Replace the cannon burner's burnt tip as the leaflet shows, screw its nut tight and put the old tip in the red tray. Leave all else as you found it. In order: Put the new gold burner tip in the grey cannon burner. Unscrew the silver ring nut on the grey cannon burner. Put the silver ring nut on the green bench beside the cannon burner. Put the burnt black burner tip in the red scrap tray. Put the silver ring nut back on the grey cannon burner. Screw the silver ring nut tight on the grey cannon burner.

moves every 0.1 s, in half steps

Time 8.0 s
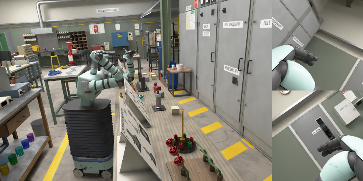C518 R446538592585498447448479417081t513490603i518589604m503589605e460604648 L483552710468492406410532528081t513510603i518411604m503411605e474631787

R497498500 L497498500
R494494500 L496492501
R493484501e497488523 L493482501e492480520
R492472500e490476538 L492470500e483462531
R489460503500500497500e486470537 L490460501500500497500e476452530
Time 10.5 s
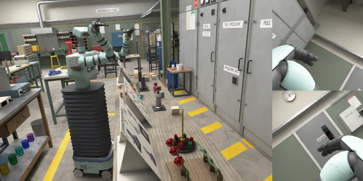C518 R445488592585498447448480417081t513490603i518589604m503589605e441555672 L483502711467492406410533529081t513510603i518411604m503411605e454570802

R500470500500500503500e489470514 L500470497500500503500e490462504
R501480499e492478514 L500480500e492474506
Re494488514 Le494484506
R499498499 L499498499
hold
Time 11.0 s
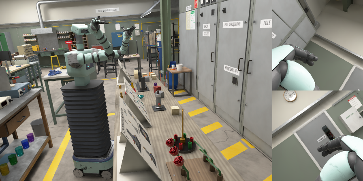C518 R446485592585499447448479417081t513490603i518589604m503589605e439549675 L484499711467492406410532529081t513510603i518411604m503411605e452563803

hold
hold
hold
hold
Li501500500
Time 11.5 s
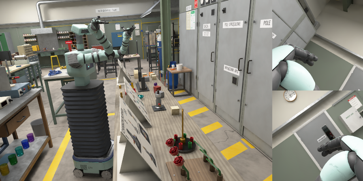C518 R446485592585499447448479417081t513490603i518589604m503589605e439549675 L483499711467492406410532529081t513510603i518411604m503411605e452563803

Li502500500m501500500
Lm502500500
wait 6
Ri501500500
Ri502500500m501500500
Rm502500500
hold
hold
hold
hold
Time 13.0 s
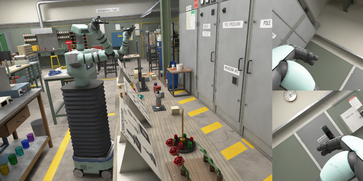C518 R446485592585499447448479417081t513490603i520589604m505589605e439549675 L484499711467492406410532529081t513510603i520411604m505411605e452563803

R489484500490502493500t500501500i500496501m500498500e506520483
R482468507477504486500t500507501i500490501m500493500e510540462
R483456523465504482500t500512501i500486501m500488500e510562439
R493450544451500482500t500515501i500488500m500488500e506584415
R518462578439490487500t500512500i500489500m500488500e493608391
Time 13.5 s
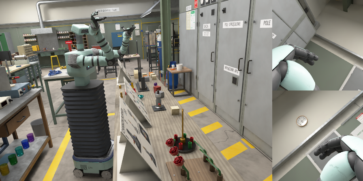C518 R444474600582471451443461428060t513503605i520574605m505577605e441561663 L484499711467492406410532529081t513510603i520411604m505411605e452563803

R545482607434480496500t500512500i500491500m500488500e476616371
R566512617438472506500t500505500i500496500m500493500e463604393
R576538613448468516500t500505500i500497500m500495500e460590435
R575560606456468521500t500504500i500498500e459580462
R571578599463468525500t501517498i500491499m500493499e456576470
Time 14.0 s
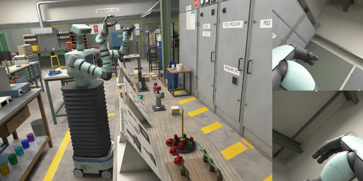C518 R464483632594467490467424444041t513513605i520566606m505567605e432587641 L484499710467492406410532529081t513510603i520411604m505411605e452563803

R566592589469468528500t500502500i500498500m500498500e453570470
R562602579475468531500t500497500i500501500e451564470
R554612571480468534500e449560472
R544618564483470534500t500496500m500501500
R535624558486472537500
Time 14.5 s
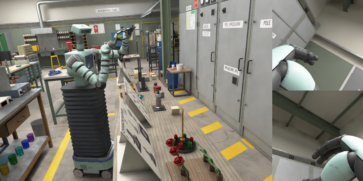C518 R480515653598497521506410457040t513513604i520565605m505565605e419605635 L484499710467492406410532529081t513510603i520411604m505411605e452563803

R527630555489472540500
R517634551492474540500e438544472
R508636545494476540500e434538470
R500638540496476541500e432536475
R490640535497478542500e432532477
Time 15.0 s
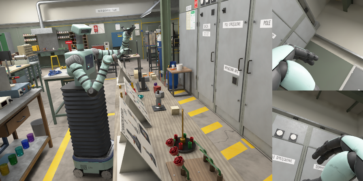C518 R483554667585533542547418469040t513513604i520565605m505565605e401618630 L483499711467492406410532529081t513510603i520411604m505411605e452563803

R479640530499480544500e432530477
R470638527501480544500e429524477
R460636525504482544500e428520479
R449634523504484547500
R441630520504486547500
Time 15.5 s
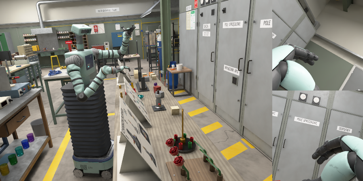C518 R472594675556561555581446477040t513513604i520565605m505565605e380625625 L483499710467492406410532529081t513510603i520411604m505411605e452563803

R434624516507488547500
R424620514507490547500
R417614513506490548500
R417598510507492544500
R424580506507494538500
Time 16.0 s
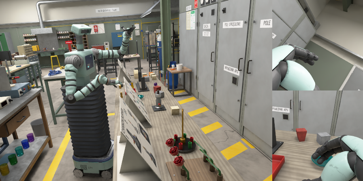C518 R450626679522573564597486482040t513513604i520565605m505565605e358626622 L483499710467492406410532529081t513510603i520411604m505411605e452563803

R439558504504496530500
R458536503503498520500
R477518503503498511500
hold
R497498500499500501500
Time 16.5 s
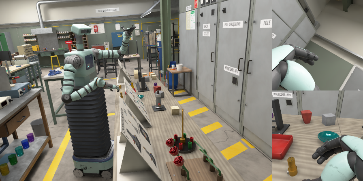C518 R442634679512574566599500483040t513513604i520565605m505565605e351625620 L484499710467492406410532529081t513510603i520411604m505411605e452563803

hold
hold
R500496500
hold
R499498501501504499500
R500500506504510499500
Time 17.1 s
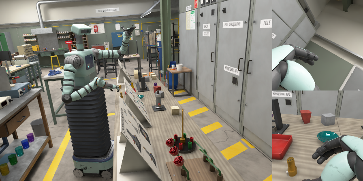C518 R442634679513574566598500482040t513513604i520565605m505565605e351625621 L484499710467492406410532529081t513510603i520411604m505411605e452563803

R503502511507522499500
R506504517511538497500
R508506525516550493500
R513508533516558490500e450518634
R521516544516558490500e473506615
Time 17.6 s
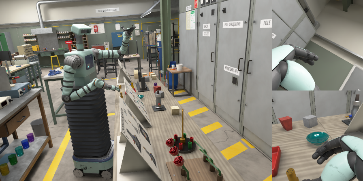C518 R445636685540565564585500447040t513513604i520565605m505565605e340631647 L483499710467492406410532529081t513510603i520411604m505411605e452563803

R531526557514552489500e497502602
R531536554510536490500e514504565
R523546537503516494500e524506510
R514544517e524506479
R504532504e516504476
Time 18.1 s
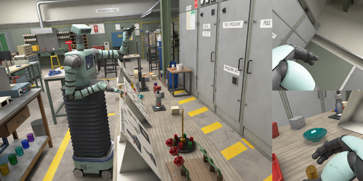C518 R454646696561558555567499426040t513513604i520565605m505565605e344632659 L484499711467492406410532529081t513510603i520411604m505411605e452563803

R497516500e508502483
R496504499
R499500499
hold
hold
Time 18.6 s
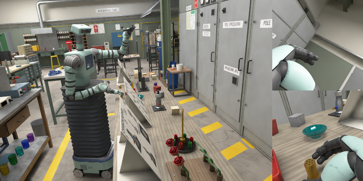C518 R454649696561557555567499426040t513513604i520565605m505565605e345633657 L483499711467492406410532529081t513510603i520411604m505411605e452563803

hold
hold
R496494499
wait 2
R499496499
hold
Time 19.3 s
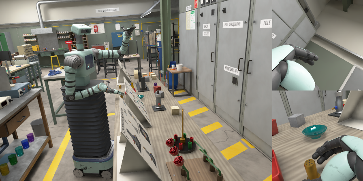C518 R453649695561558555567500426040t513513604i520565605m505565605e344633656 L483499711467492406410532529081t513510603i520411604m505411605e452563803

Rt500503500i500497500m500497500
R497498500t500505500i500495500m500495500e503502494
R496500499t500505500i500495500m500495500e506502489
Rt500505500i500495500m500495500e504500490
Rt500504500i500495500m500495500
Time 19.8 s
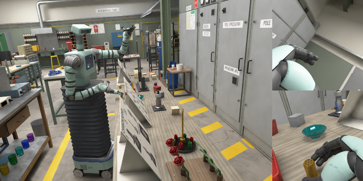C518 R453649695561558555567500426030t513518604i520560605m505560605e345633655 L484499711467492406410532529081t513510603i520411604m505411605e452563803

Rt500504500i500495500m500495500
Rt500504500i500495500m500495500
Rt500504500i500495500m500495500
Rt500504500i500495500m500495500
Rt500504500i500494500m500495500
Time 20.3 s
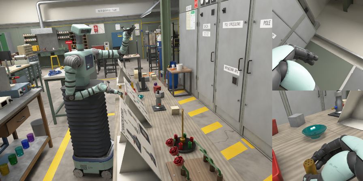C518 R453649695561558555567500426017t513523605i520552606m505552605e345633655 L483499711467492406410532529081t513510603i520411604m505411605e452563803

Rt500502500i500494500m500495500
Rt500499500i500499500m500495500
Rt500506499i499497499m500498499
Rt501513497i499495498m500497498
Rt501518494i499493497m500495496
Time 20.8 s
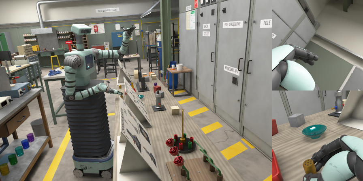C518 R453649695561558555567500426013t513524605i520550606m505549605e345633655 L484499711467492406410532529081t513510603i520411604m505411605e452563803

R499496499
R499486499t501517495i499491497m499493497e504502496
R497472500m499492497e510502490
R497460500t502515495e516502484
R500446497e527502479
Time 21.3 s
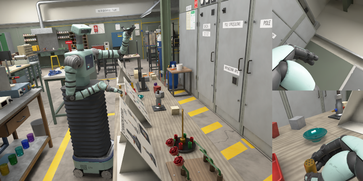C518 R453644695561558555567500426012t512525604i521549606m505549605e347633653 L484499711467492406410532529081t513510603i520411604m505411605e452563803

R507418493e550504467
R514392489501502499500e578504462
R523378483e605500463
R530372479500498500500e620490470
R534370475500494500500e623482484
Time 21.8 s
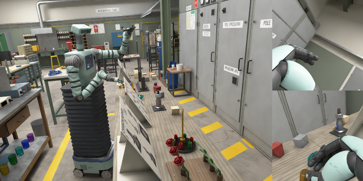C518 R458615692561557555567500426000t514534602i520543604m505545603e370633644 L484499711467492406410532529081t513510603i520411604m505411605e452563803

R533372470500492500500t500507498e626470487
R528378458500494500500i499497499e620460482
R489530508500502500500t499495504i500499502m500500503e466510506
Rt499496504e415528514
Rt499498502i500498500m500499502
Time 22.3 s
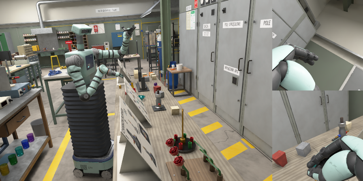C518 R461605689560557557569500427000t513533604i520544606m505543605e379631643 L484499710467492406410532529081t513510603i520411604m505411605e452563803

Rt500504500
Rt501506498i500497499m500498499
R501502499499498501500m500499499
R506504497496492504500t500492501i501509502m501510501
R511508494493484507500t500474502i502526502m501527502
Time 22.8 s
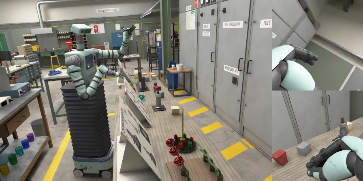C518 R462606689557559557571500429000t513534604i520543606m505544605e380631642 L484499711467492406410532529081t513510603i520411604m505411605e452563803

R521516490484470513500t500466500i501535500m500531501
R531522489476456518500t500472499i500525499m500527499e554464432
R538526487470450518500i498516497e562450421
R541530484467446516500i498507499e562442426
R541530484466444514500i499504499e559440438
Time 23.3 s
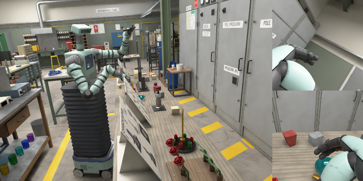C518 R470614687523579557593499463066t513500605i520578605m506579606e393620625 L484499710467492406410532529081t513510603i520411604m505411605e452563803

R538530487465444510500e557442455
R535532490463444506500e551448469
R533534490463444500500e545456483
R530538493463444497500
R525540494465444493500
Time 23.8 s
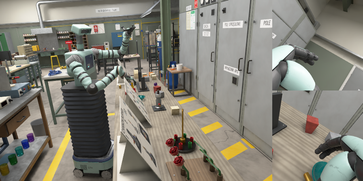C518 R478624683497594533599500511068t513499604i520580605m506579605e406607618 L483499710467492406410532529081t513510603i520411604m505411605e452563803

R523542494466444489500
R520542494466444486500
R516544499467444482500
R513544499472444477500
R508540497475448477500
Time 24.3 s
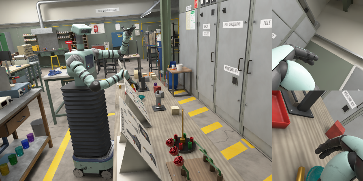C518 R485639681503600497576500565068t513499604i520580605m506579605e411603619 L484499711467492406410532529081t513510603i520411604m505411605e452563803

R506534497480456480500
R503524497487470484500
R501512499493482490500
R500504500
hold
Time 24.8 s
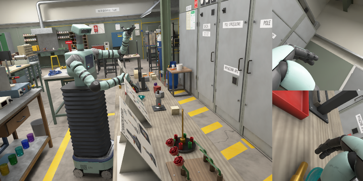C518 R487645680517598488557500582068t513499604i520580605m506579605e411604620 L484499710467492406410532529081t513510603i520411604m505411605e452563803

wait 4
R497496500
hold
hold
R500506500500496497500
R504518499500494497500
R506526497500494500500
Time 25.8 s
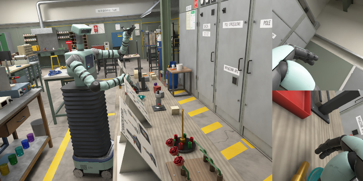C518 R488647680518598489555500583068t513499604i520580605m506579605e411605620 L483499711467492406410532529081t513510603i520411604m505411605e452563803

R507528496500494500500
R506526497
R503520497
R500516497
R500514497
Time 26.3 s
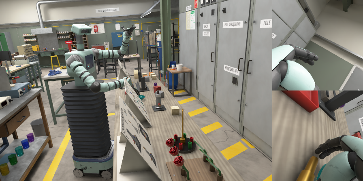C518 R490654679518598489553500585068t513499604i520580605m506579605e411606622 L484499711467492406410532529081t513510603i520411604m505411605e452563803

hold
R499500501
hold
Rt500506500i500494500m500495500
hold
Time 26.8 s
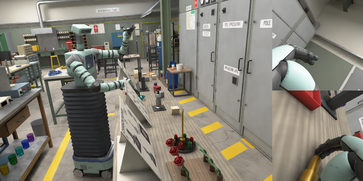C518 R490656679518598489553500585066t513500604i520578605m506578605e411607623 L484499711467492406410532529081t513510603i520411604m505411605e452563803

Ri500494500m500495500
Rt500499500i500494500m500495500
Rt500499500i500494500m500495500
Ri500494500m500495500
Ri500499500m500495500
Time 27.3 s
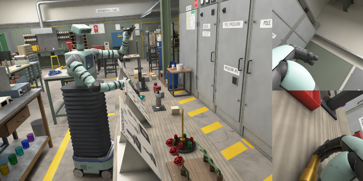C518 R490656679518598489553500585055t513502604i520570605m506570606e411607623 L484499711467492406410532529081t513510603i520411604m505411605e452563803

Ri500501500m500495500
Rt500501500i500499500m500499499
Rt500507500i500497500m500499499
Rt500511500i500495500m500497499
Rt501514500i499493500m500495499
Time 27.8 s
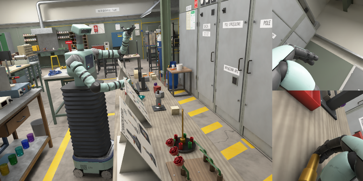C518 R490656679518598489553500585051t513504604i520569605m506567605e411607623 L483499710467492406410532529081t513510603i520411604m505411605e452563803

Rt501512500
Rt501513499i499490499m500495499
Ri499489499m500497500
hold
Ri499490499m500499500
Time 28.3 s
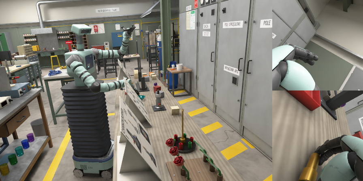C518 R490656679518598489553500585047t512506604i520570605m505562604e411607623 L484499710467492406410532529081t513510603i520411604m505411605e452563803

hold
hold
R492496503
R484496507
R482496510
R480494511500498500500i499489499
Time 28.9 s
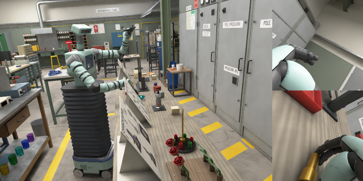C518 R488656681518598489553500585047t512507604i520570605m505562604e410607622 L484499711467492406410532529081t513510603i520411604m505411605e452563803

R477492514500492500500
R473492516500484500500
R475492517500476500500
R476492518500468500500
R476494521500466500500
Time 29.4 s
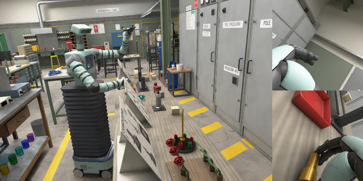C518 R481655685520598492537500593047t512507604i521570605m505562604e409607621 L483499711467492406410532529081t513510603i520411604m505411605e452563803

R479496521500466500500
R479496521500472500500
R477498520500480500500t502512500
R484500513500490500500
R493502507
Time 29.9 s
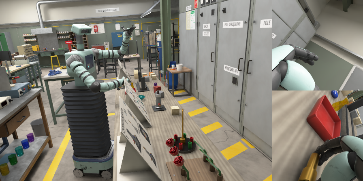C518 R476655691522598497515500599047t512506604i521570605m505562604e411606622 L484499711467492406410532529081t513510603i520411604m505411605e452563803

R497502503
hold
R497496500
hold
R497498500t502509499i498491499m500500501
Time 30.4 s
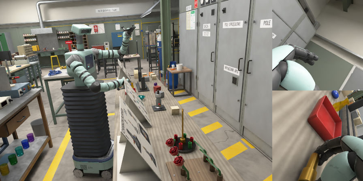C518 R476656691521598497515500599047t513506605i521570605m505562604e411606622 L484499711467492406410532529081t513510603i520411604m505411605e452563803

Rt501503500i499497500m500500501
Rt500499500i500501500m500501500
Rt500499500i501501500m500502499
Rt500498500i500502500m500503499
Rt500498500i500502500m500503500
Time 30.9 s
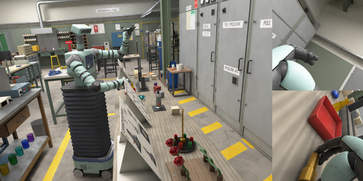C518 R476656691521598497515500599051t513504604i521572605m505564604e411606622 L483499711467492406410532529081t513510603i520411604m505411605e452563803

Rt500495500i500506500m500508500
Rt500491500i500512500m500516501
Rt500493500i499512499m500515501
Rt500497500i499505500
Ri500499500
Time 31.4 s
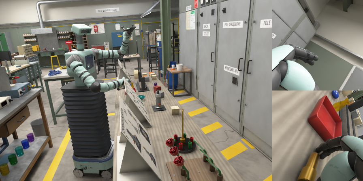C518 R476656691521598497515500599074t513496604i520584605m505580605e411606622 L484499711467492406410532529081t513510603i520411604m505411605e452563803

R497496500t500501500
R497494500
R499494499
R499490499
R497478500
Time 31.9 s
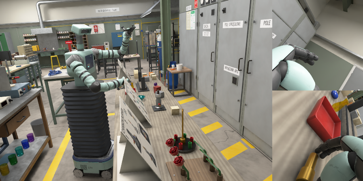C518 R476654691521598497515500599072t513497605i520582605m505581605e411606622 L484499711467492406410532529081t513510603i520411604m505411605e452563803

R497466503500502500500t500503500i500497500m500497500e506494497
R499458507500516500500t500508500i500492500m500492500e501496499
R497456514500532497500t500512500i500488500m500488500
R496470516497548494500t500511500i500488500m500488500
R496486516496562493500t500501500i499500500m500499500
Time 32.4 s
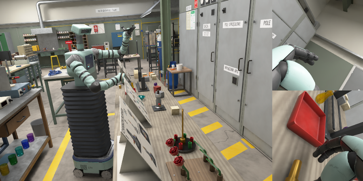C518 R476645694522597489543501590048t513509605i520569605m505569605e410606621 L483499710467492406410532529081t513510603i520411604m505411605e452563803

R496490513496568493500t500505500i499498500m500498500e482544541
R497490511496568493500t500503500i500497500m500497500e483548557
R500492511493568493500
R500494511493568493500t500501500i500499500m500499500
R499494510492568494500t500506499i500497499m500497499
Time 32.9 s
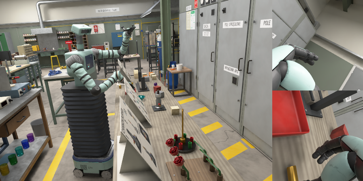C518 R476644696514595473589500545043t513511605i520567605m505567605e406617637 L484499711467492406410532529081t513510603i520411604m505411605e452563803

R497494508492568497500t500501500i500499500m500499500e504516583
R497494508490564499500t500505500i500496500m500496500e507506581
R499494507490556499500t500499500i500501500m500501500e500504585
R497496506493540499500i500501500m500501500
R497498503494524500500
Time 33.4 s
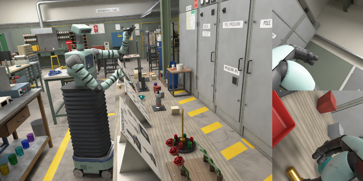C518 R476643698499593463600500497039t513514604i520566605m505565605e406620658 L484499711467492406410532529081t513510603i520411604m505411605e452563803

R497498500497512500500
hold
hold
hold
hold
hold
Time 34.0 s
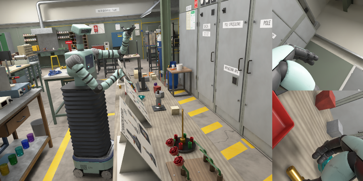C518 R476643698498593463600500494040t513513604i520566605m505566605e406620661 L484499711467492406410532529081t513510603i520411604m505411605e452563803

R497504492500502500500t500501500i500499500m500499500
R497514483500504500500t500506500i500497500m500497500
R497522477500504500500t500502500i500498500m500498500
R497526475500504500500t500504500i500498500m500498500
R497524480t501509498i499495499m500495499
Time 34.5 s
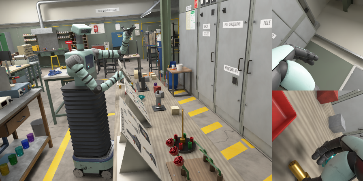C518 R476648694497593462600500491035t513516604i520564605m505563605e404621658 L484499711467492406410532529081t513510603i520411604m505411605e452563803

R497522489t500499500i500499500m500499500
R496520496t500497500
R497520500
R499518499
R499514499
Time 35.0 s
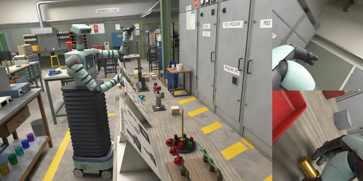C518 R475654692496593462600500490034t513516604i520562605m505562605e404622656 L484499711467492406410532529081t513510603i520411604m505411605e452563803

R499506499
hold
Rt500502500i500498500m500498500
Rt500504500i500496500m500495500
hold
Rt500504500i500495500m500495500
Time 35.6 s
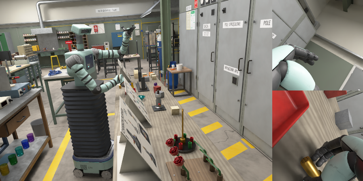C518 R476655692497593463600500490028t513519604i520560605m505558605e404622656 L484499711467492406410532529081t513510603i520411604m505411605e452563803

Rt500503500i500495500m500495500
Rt500503500i500495500m500495500
Rt500503500i500495500m500495500
Rt500503500i500495500m500495500
Rt500503500i500495500m500495500
